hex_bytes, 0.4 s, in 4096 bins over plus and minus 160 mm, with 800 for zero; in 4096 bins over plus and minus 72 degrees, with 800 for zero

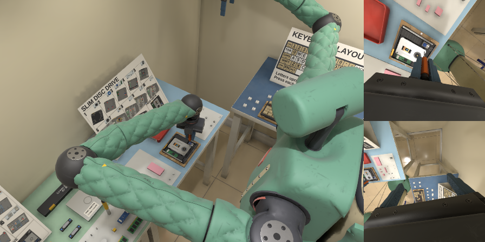R 215 753 1288, 0 100 0, 44 0 90, 110. L 42 1080 781, 0 100 0, 96 0 -27, 15. Camera 1978, 0 78 63, 100 0 0

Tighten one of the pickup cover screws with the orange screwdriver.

7FB8007FD8008008000008018017FA8077FE995EB5
